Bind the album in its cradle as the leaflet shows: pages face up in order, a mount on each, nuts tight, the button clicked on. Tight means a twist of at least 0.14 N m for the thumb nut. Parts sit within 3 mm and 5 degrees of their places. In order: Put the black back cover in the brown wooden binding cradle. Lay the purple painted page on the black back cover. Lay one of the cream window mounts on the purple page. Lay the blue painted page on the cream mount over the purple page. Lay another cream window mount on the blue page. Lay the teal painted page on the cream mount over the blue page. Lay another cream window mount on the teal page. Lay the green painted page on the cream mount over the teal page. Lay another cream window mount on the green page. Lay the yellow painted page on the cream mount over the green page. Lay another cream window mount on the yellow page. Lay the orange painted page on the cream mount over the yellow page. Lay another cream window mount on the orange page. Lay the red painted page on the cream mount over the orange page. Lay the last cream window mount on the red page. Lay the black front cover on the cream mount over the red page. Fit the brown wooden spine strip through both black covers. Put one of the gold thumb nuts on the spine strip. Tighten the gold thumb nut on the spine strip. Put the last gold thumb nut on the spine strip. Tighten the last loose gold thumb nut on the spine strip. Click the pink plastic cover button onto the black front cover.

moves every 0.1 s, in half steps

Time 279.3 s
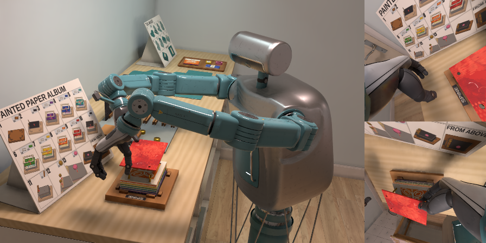C521 R473646587562513423495599513000t517541624i522552626m503552625e490624677 L464648534520598500598480502050t515486624i521421625m504421625e548609533

R502506501500498503500
R500510503501498506500
R501512506501498506500
R501514506500496507500
R502514504500496507500
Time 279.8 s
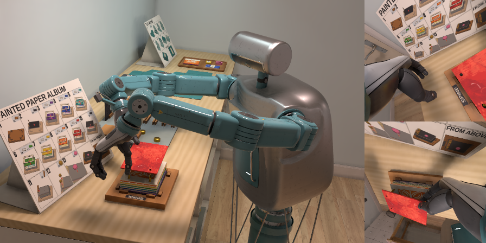C521 R474648588563516424492599514000t517541624i522552626m503552625e490624678 L464648534520598500598480502050t515486624i521421625m504421625e548609533

R500510503501498506500t504535480
R500506503
R500504500
R500502500
hold
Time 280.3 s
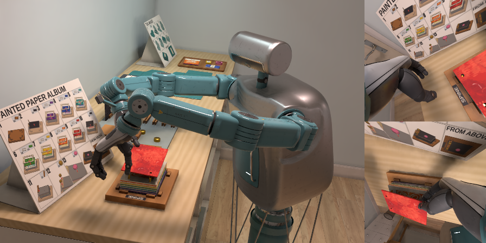C521 R474651588563518425488598514000t516541624i522552626m503552625e490625679 L464648534520598500598480502050t515486624i521421625m504421625e548609533

hold
R498500499
R500502497
Rt503535480
hold
hold
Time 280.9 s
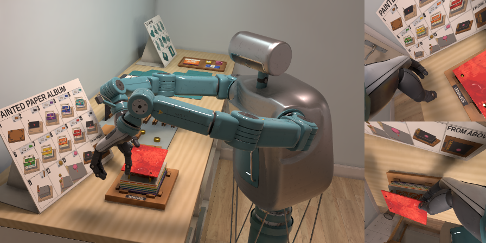C521 R474651588563518425488598514000t516541624i522552626m503552625e490625679 L464648534520598500598480502050t515486624i521421625m504421625e548609533

hold
R498500499
hold
R501500498
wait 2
R499502502
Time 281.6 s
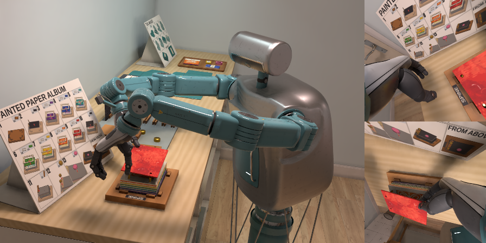C521 R474651588563518425488598514000t516541624i522552626m503552625e490625678 L464648534520598500598480502050t515486624i521421625m504421625e548609533

R499504502
R500506500t502534481m502489494
R501506498
R500506500
R500506500
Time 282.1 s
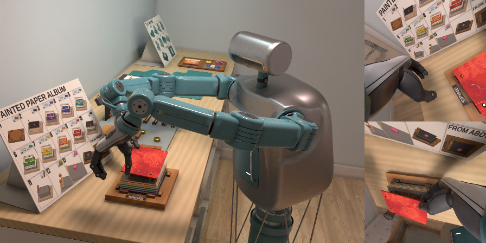C521 R474652588563518425488598514000t516541624i522552626m503552625e490626678 L464648534520598500598480502050t515486624i521421625m504421625e548609533

R500506500
R500506500
R500506500
hold
hold
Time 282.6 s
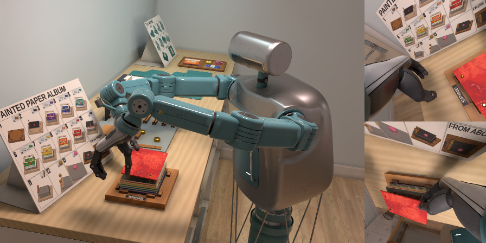C521 R474654588563518425488598514000t516541624i522552626m503552625e490627679 L464648534520598500598480502050t515486624i521421625m504421625e548609533

hold
R500502500
R502504501
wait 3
R500500500
hold
R500500500503500500500
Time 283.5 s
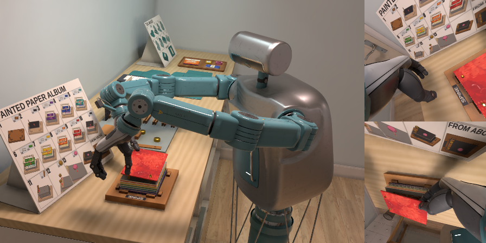C521 R474654588563518425488598514000t516541624i522552626m503552625e490627679 L464648534520598500598480502050t515486624i521421625m504421625e548609533

R498500499504500498500
R498498499505500496500
R499500502504500498500
R502500501503500500500
R500500500503500500500
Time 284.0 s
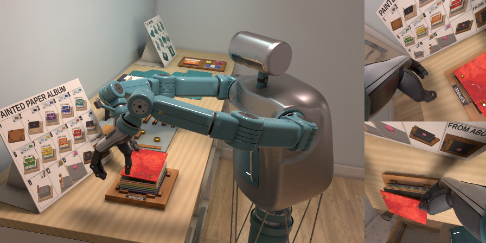C521 R474654588563520425490598517000t516541624i522552626m503552625e490626677 L464648534520598500598480502050t515486624i521421625m504421625e548609533

hold
R500500500t501534481i497472484m502488493
hold
hold
Rt500518493i499485494m500494497
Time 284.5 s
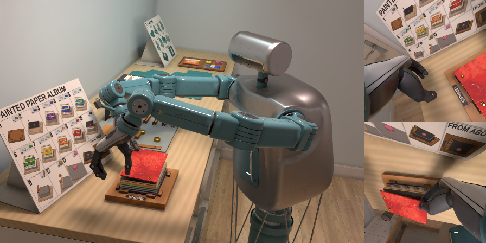C521 R474654588563521425490598518000t515541624i521552626m505552625e491626676 L464648534520598500598480502050t515486624i521421625m504421625e548609533

Rt501500500i501500500m499499500
Rt500499500i500501500m499501500
Rt500499500i499503500m499501500
Rt500499499i499502499m499502499
Rt500499499i499503499m499503499
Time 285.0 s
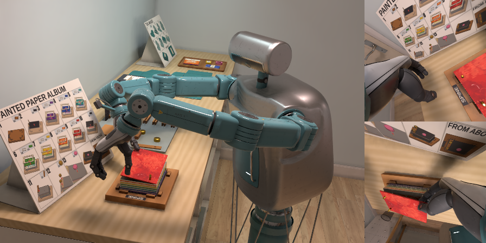C521 R474654588563521425490598518002t516538624i522554626m504555626e491626676 L464648534520598500598480502050t515486624i521421625m504421625e548609533

Rt499495500i499507500m500507500
Ri499506500m500505500
Rt500497500i500503500m501503500
Rt500499500
hold
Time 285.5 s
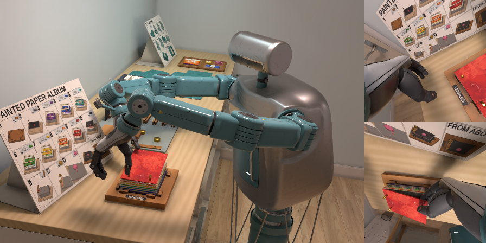C521 R474654588563520425490598518012t515534624i521560625m504559625e491626676 L464648534520598500598480502050t515486624i521421625m504421625e548609533

Rm500502501
hold
Rm500502501
hold
R500500503m500502501
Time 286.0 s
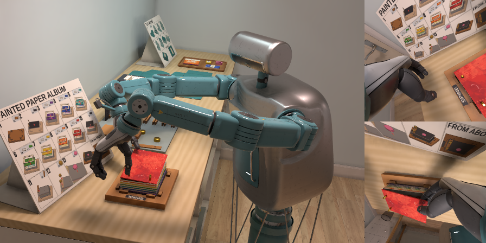C521 R474654588563521425490598518012t515533624i521560625m504560625e491626676 L464648534520598500598480502050t515486624i521421625m504421625e548609533

R501500506
R502500511m500503500
R503498520m500501500
R505498523t500499500i500501500e491494533
R505498523m500499500
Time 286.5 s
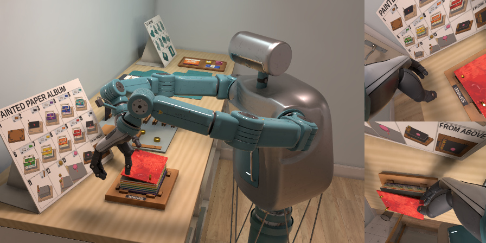C521 R474654591563520425490598518013t515533624i521560625m504562626e489626682 L464648534520598500598480502050t515486624i521421625m504421625e548609533

R505498521
R503498520
R503500517
R502500511
R501500506
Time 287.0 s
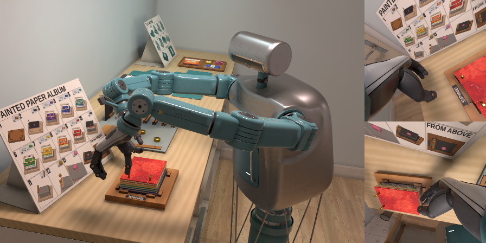C521 R475654597563520425490598518014t515532624i521561625m504561626e488626688 L464648534520598500598480501050t515486624i521421625m504421625e548609533

hold
hold
R501490520501500506500
R501480540501498513500
R503466566501498520500
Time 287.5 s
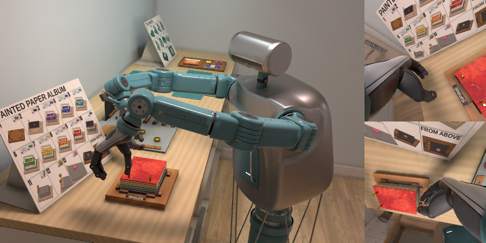C521 R475652599563523426487597519014t515532624i521561625m504561626e487624693 L464648534520598501598480502050t515486624i521421625m504421625e548609533

R504458584503498524500
R504454591503498527500
R504454591502496528500t500499500i500501500m500501500e517462590
R501458592503496527500
R497462594504496525500
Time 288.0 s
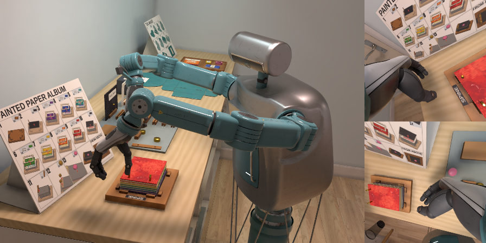C521 R476641625556540427462590520015t515532624i521562625m504562626e491616718 L464648534520598501598480501050t515486624i521421625m504421625e548610533

R495466594503496524500
R493468596503496524500
R492472595502498521500
R492480595502498521500
R489484595503498520500e543500567
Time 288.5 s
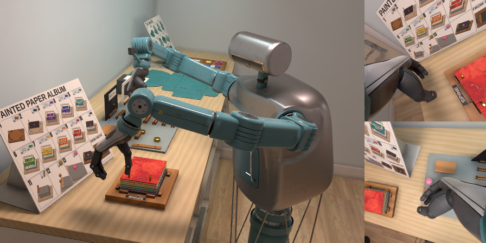C521 R474634650547552429443579520016t515531624i521562625m504562626e500614738 L464648534520598501598480501050t515486624i521421625m504421625e548609533

R486486596502498518500
R485488597502496518500
R487490598503496517500
R487490598503498517500
R485488597502498518500
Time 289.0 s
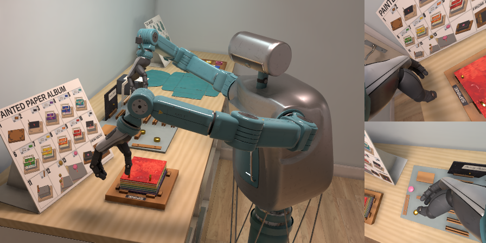C521 R469631677539561431430568520016t515531624i521562625m504562626e512617754 L464648534520598501598480501050t515486624i521421625m504421625e548609533

R485488597502498518500
R485490597502498518500
R484490599502498518500
R484490599502498518500
R484490599503500517500
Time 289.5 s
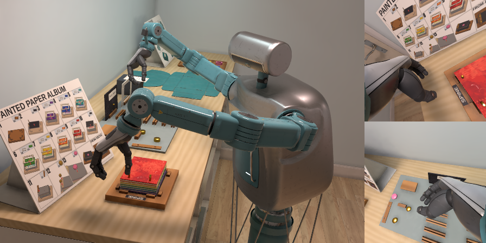C521 R465628703529568432418554520016t515531624i521562625m504562626e524621763 L464648534520598500598480501050t515486624i521421625m504421625e548609533

R487490598503500517500
R487492598502498518500
R485496597502498518500
R484498599503498520500
R484500599502498521500
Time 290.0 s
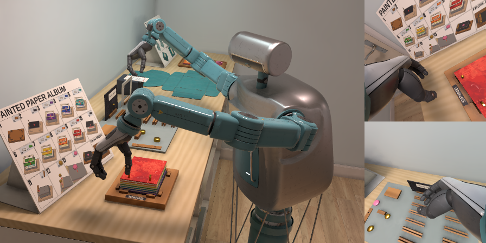C521 R460626730518573434410540519016t515531624i521562625m504562626e533623768 L464648534520598500598480501050t515486624i521421625m504421625e548609533

R482506598502498521500
R482510595502498521500m500499500
R482514595502498521500
R482518595502500521500
R482522595504500522500
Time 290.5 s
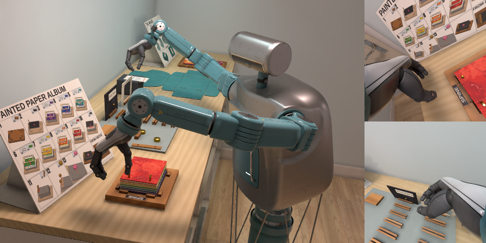C521 R455629754506575434404523518016t515531624i521562625m504562626e537625770 L464648534520598500598480502050t515486624i521421625m504421625e548609533

R482524595504498522500
R480524594503498524500t500501500i500499500
R480526591502498521500
R485536570503500517500t500503499i500498499m500498499
R492546543503500510500t500501500i500499500m500500499
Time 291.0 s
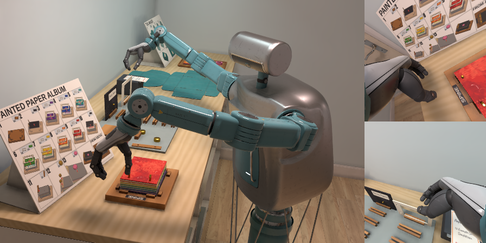C521 R449637780491576436401502516014t515533624i521561625m504561625e532624768 L464648534520598500598480502050t515486624i521421625m504421625e548609533

R498546523502500504500
R499538509
R500528503t500502499m500499500
R500518500t500500501m500500501
R500514500t500503499i500498499m500499500
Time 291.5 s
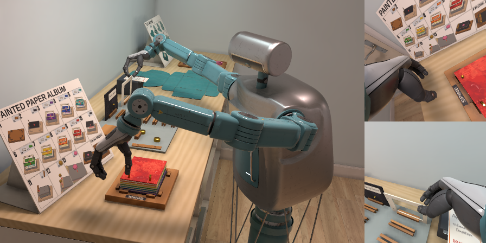C521 R449645783490576436401500516012t515534624i521561625m504561625e534625768 L464648534520598500598480502050t515486624i521421625m504421625e548609533

R500516500t500499500i500499500
R500516500t500499500
R500514500
Rm500500501
R500504500
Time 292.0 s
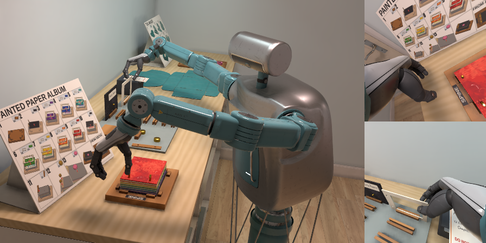C521 R449649783489576436401500517012t515533624i521560625m504560625e535626769 L464648534520598500598480502050t515486624i521421625m504421625e548609533

hold
hold
Rt500502500i500498500m500496499
Rt500504500i500496500m500494499
Rt500504500i500496500
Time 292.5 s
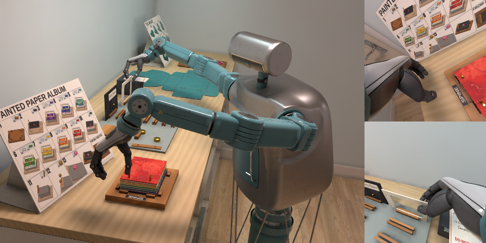C521 R449650783489576436401500517007t515535624i521558625m504556625e535626769 L464648534520598500598480502050t515486624i521421625m504421625e548609533

Rt500504500i500495500m500496500
Rt500504500i500495500m500496500
Rt500504500i500495500m500496500
Rt500501500i500499500m500500499
Rt501514495i499492496m500496498
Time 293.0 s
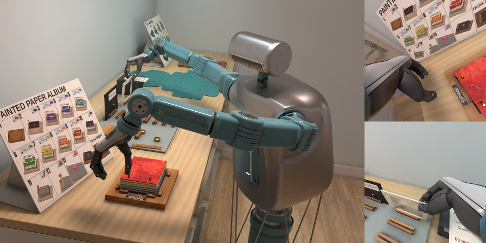C521 R449649783489576436401500517001t515537625i522553626m504554625e535626769 L464648534520598500598480502050t515486624i521421625m504421625e548609533

Rt503528486i498483491m501492495
Rt505537479i498477487m501488493
Rt505535480m501488493
R500496500i498476487m500487493
R501480498
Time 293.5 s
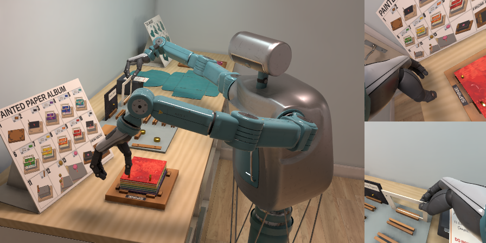C521 R449649783489576436401500517000t515541623i521552625m502553624e535626769 L464648534520598500598480502050t515486624i521421625m504421625e548609533

R504460498
R513438492
R522422486
R529418479
R531420473
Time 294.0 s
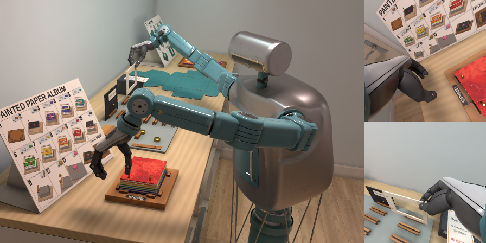C521 R454631779489576436401500517000t515541623i521552625m501552624e536624769 L464648534520598500598480502050t515486624i521421625m504421625e548609533

R531430466500500497500
R530442455499500494500
R524458441499500492500
R520470431498500489500
R515484420498500486500
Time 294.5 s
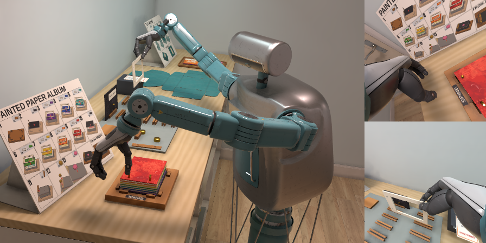C521 R461619767493577436402506517000t515541623i521552625m501552624e541624771 L464648534520598500598480502050t515486624i521421625m504421625e548609533

R512494410496500485500
R511498408497502483500
R511496408497502483500
R510496409497500483500
R510498409497500483500
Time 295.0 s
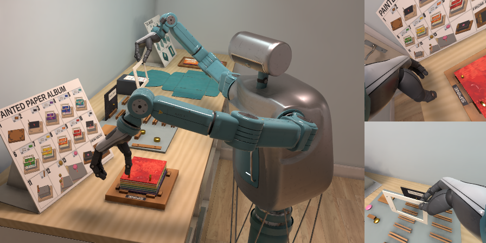C521 R465617740505576435404522519000t515541623i521552625m501552624e541624771 L464648534520598500598480502050t515486624i521421625m504421625e548609533

R510498409497502483500
R511500408498502482500
R511504408497500480500
R510506409497502480500t504534481
R509508411498502479500
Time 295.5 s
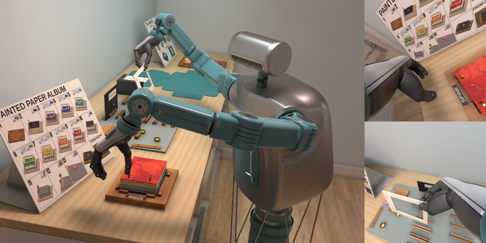C521 R468618717515573434409537520000t515541623i521552625m501552624e532623767 L464648534520598500598480502050t515486624i521421625m504421625e548609533

R508510410499502477500e451488475 Le501500498
R506512409497502476500
R508512410497502476500
R508516410497502473500
R506516409497502473500
